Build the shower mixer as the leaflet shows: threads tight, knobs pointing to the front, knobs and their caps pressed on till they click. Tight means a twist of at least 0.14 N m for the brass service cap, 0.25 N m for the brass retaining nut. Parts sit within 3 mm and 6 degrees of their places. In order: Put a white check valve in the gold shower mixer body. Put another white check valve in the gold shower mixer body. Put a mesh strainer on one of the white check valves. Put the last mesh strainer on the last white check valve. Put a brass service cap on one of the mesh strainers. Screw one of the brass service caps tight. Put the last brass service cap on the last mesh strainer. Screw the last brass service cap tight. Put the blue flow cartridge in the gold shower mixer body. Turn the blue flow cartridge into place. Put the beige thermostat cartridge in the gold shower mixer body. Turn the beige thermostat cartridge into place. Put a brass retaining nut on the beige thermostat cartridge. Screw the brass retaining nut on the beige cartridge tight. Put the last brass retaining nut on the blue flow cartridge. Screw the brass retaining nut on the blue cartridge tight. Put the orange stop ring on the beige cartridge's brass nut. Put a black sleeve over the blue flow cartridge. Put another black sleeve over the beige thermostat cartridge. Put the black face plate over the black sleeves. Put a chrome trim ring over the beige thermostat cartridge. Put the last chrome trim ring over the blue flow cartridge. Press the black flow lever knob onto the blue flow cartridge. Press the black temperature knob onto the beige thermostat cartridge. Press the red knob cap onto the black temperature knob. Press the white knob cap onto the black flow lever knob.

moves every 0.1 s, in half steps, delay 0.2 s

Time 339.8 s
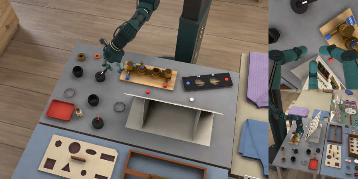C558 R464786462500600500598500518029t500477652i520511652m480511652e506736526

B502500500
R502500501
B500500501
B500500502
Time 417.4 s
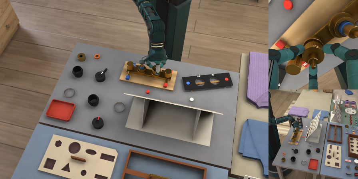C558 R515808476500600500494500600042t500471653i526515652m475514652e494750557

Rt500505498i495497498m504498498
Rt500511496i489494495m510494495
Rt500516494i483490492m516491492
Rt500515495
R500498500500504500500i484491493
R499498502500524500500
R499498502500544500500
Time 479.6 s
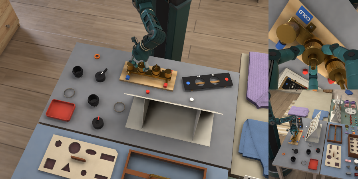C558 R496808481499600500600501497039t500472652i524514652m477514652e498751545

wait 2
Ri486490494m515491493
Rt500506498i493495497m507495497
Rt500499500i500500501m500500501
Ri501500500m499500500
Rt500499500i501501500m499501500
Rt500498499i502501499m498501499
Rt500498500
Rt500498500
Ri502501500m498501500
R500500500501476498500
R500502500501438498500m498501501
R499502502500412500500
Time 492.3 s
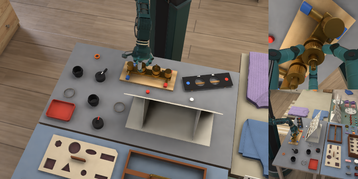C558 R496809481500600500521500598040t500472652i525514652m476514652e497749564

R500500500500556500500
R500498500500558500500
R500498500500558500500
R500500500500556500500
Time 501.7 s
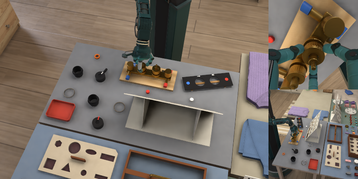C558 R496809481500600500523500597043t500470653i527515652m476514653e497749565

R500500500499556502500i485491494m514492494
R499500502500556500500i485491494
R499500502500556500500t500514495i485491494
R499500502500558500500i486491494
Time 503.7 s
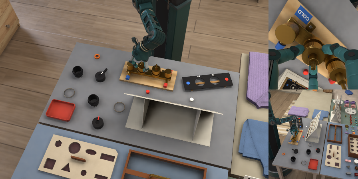C558 R496809481499600500600501494039t500471652i524514652m477513652e498751544

Rt500502499i498498499m502498499
Rt500499500i501500500m499500500
Rt500499500i501501500m499501500
Rt500498500i502501500m499501500
Rt500498500i502501500m499501500
Rt500498500
Rt500499500
R500498500500488500500
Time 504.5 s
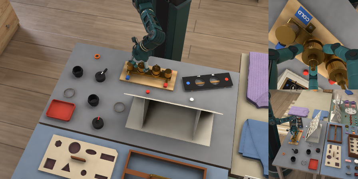C558 R496809481499600500600501494046t500468652i527516652m474515652e498751544

R500500500501452498500t500501500
R501500503501418498500m499501500
R501500503500404500500t500501500i501500500m498501500
R499498502498402499500t500499500
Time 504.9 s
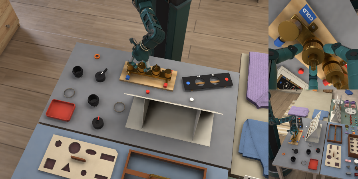C558 R496809481500600501599500516047t500468652i528516652m474515652e498751546

R500500500498402499500
R500500500498402499500
R500500500498404499500
R498498499498414499500
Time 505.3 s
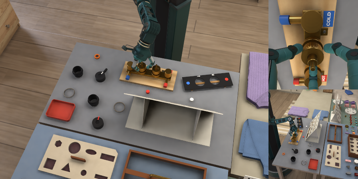C558 R496809481500600501564499576049t500467652i528516652m472516652e495750558

R498498499497448501500
R498500499497480501500
R500500500
Rt500503500i497498500m503498500
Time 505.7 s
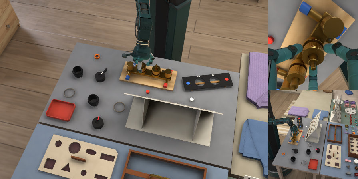C558 R496809481499600500521500598049t500467652i528516652m472516652e497749564

R500500500t500505500i496498500m504498500
Ri496498500m504498500
Rt500505500i496498500m504498500
Rt500499500i500500499m504498500
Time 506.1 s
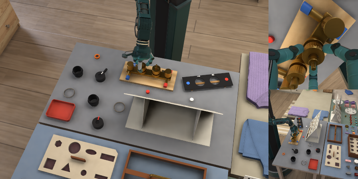C558 R496809481499600500520500598043t500470652i526515652m474515652e497749565

Rt500503498i495497498m504497498
Rt500509497i489494496m510494496
Rt500513495i484491493m515492493
R500500500501506498500t500514495i484490493m516491493
R499500502501524498500
R501500503500544500500
R500500500500554500500
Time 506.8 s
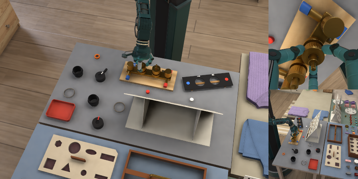C558 R496809481500600500524500597038t500472652i524514652m477513652e497749564

R500500500500556500500
R499500502500556500500
R501500503502556501500
R500500500502558501500
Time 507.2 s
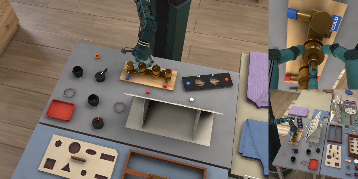C558 R496809481500600500558500582038t500472652i524514652m477513652e495750562

R499500502500556500500
R499498502500556500500
R499498502502556501500
R499498502502556501500
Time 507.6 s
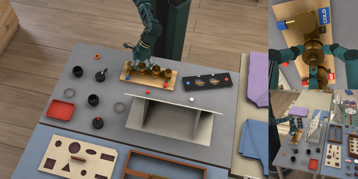C558 R496809481500600499585500552038t500472652i524514652m477514652e495750556

R501498503500556500500
R501500503500556500500
R499500502500550500500
R499498502502530501500
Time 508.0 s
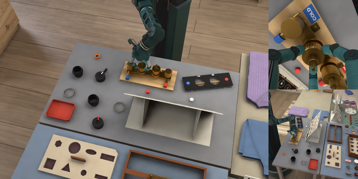C558 R496809481500600499599500514038t500472652i524514652m477514652e497751549

R501498503502512501500
hold
hold
Rt500509497i489493496m511493495
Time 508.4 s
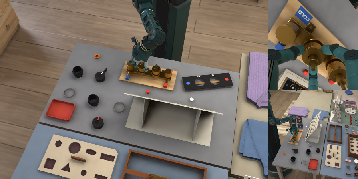C558 R496809481499600500600501495038t500472652i524514652m476514652e498751545

Rt500502499i497498499m503498499
Rt500499500i501500500m499500500
Rt500499500i501501500
R500500500t500498500i502501500m499501500
Rt500498500i502501500m499501500
Rt500498500i502501500
Rm499501500
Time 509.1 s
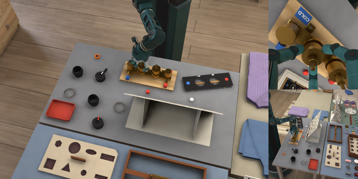C558 R496809481499600500600501495043t500470652i525515652m474515653e498751544

R500500500500496500500
R500500500500482500500i501501500m498501500
R500500500501464498500t500499500
R500500500501440498500i501501500
R500500500498422499500
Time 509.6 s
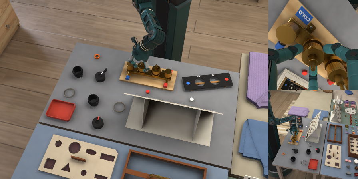C558 R496809481499600500600501500047t500468652i527516652m472516653e498751545

R500500500498412499500
R502500501498410499500
R500500500498410499500
R500500500498410499500
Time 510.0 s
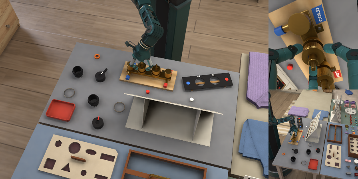C558 R496809481500600501587500549049t500467652i528516652m471517653e496751554

R500498500500410500500
R499498502500420500500
R497500501497450501500
R498500499
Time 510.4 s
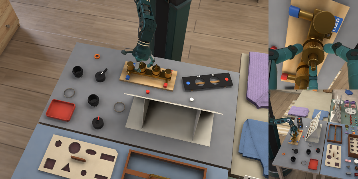C558 R496809481500600501540499592049t500467652i528516652m471517653e496749562

hold
Rt500503500i498499500m503498499
Rt500504500i496498500m505497499
Rt500504500m505497500
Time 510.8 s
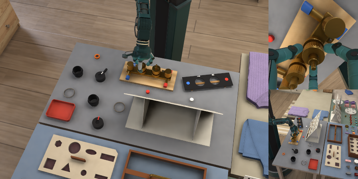C558 R496809481500600500519500598049t500467652i528516652m471517653e497749565

Rt500504500i496498500
R500500500501504498500t500499500i501500500m503498500
R499500502501522498500t500503499i496498499m504498499
R499500502500542500500t500508497i490494496m510494496
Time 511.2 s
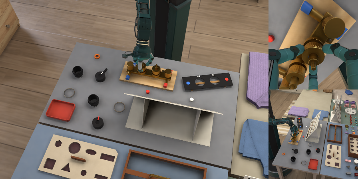C558 R496809481500600500519500598041t500471653i526515653m476514653e497749565

R498500499499554502500t500514495i484490493m515491493
R499500497499556502500t500514495m515491493
R498498499500554500500m515491493
R498498499500554500500
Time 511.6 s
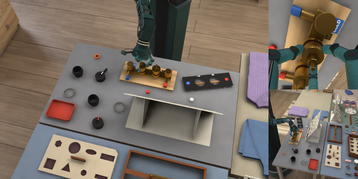C558 R496809481500600500547500588039t500471652i524514652m477513652e496749563

R498500499502554501500
R500498500502554501500
R500498500500554500500
R498500499500554500500
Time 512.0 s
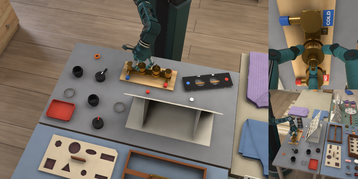C558 R496809481500600500577500564039t500472652i524514652m477513652e495750558

R500500500500554500500
R500500500500554500500
R500500500502554501500
R500500500503548499500
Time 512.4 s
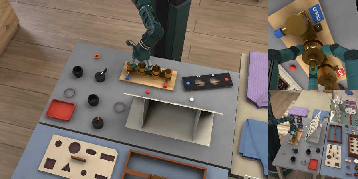C558 R496809481500600499596501530039t500472652i524514652m477513652e496751551

R500498500500530500500
hold
hold
Ri486491494m514491493
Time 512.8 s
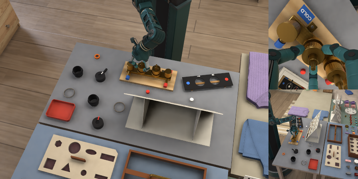C558 R496809481500600500600500502039t500472652i524514652m477513652e498751546

Rt500506498i493496497m507495497
Rt500499500i500500501m500500501
Ri501500500m499500500
Rt500498500i501501500m499501500
Ri502501499m498501499
Rt500498500
Ri502501500m498501500
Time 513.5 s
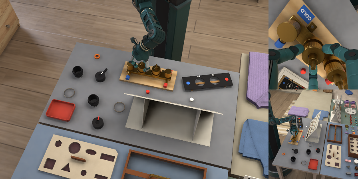C558 R496809481500600500600500502043t500469652i526515652m475514653e498751546

Rm497502500
R500502500501476498500
R500502500501440498500
R499500502500414500500t500499500
R499498502499406502500i501501500
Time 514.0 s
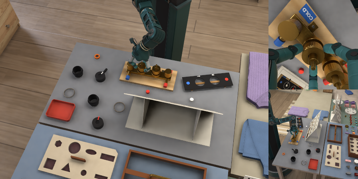C558 R496809481500600500599500514048t500468652i528516652m472516652e498751547

R499498502500406500500
R500500500500406500500
R502500501498406499500
R502500501498408499500
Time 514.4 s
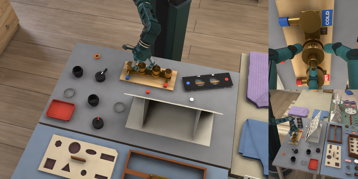C558 R496809481500600501569499572050t500467652i529516652m471517652e495750557

R500498500498430499500
R498500499498464499500
hold
hold
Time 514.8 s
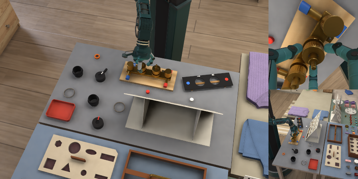C558 R496809481500600500520500598050t500467652i529517652m471517652e497749564

R500500500500500500500t500505500i496498500m504498500
hold
Rt500505500
R499500502i501500500m504498500
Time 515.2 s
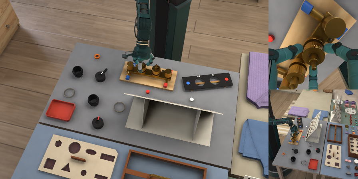C558 R496809481500600500519500598046t500469652i527516652m473516652e497749564

R499500502500512500500t500500499m504498500
R499500502500532500500m501500500
R500500500500548500500t500506498i493496498m505497498
R500500500500554500500t500512496i487492495m511494495
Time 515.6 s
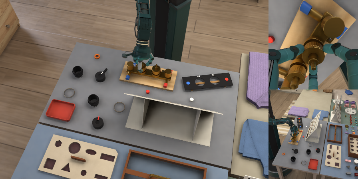C558 R496809481500600500524500597043t500470653i527516652m476514653e497749564

R498500499500554500500t500516495i483490493m515491493
R500500500502554501500
R499498502502554501500
R499500502500554500500t500513495
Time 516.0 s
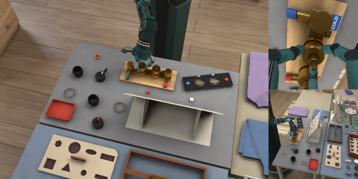C558 R496809481500600500559500581038t500472652i524514651m477513652e495750561

R499500502500554500500m514491493
R499498502502554501500
R499500502502554501500
R500500500500554500500
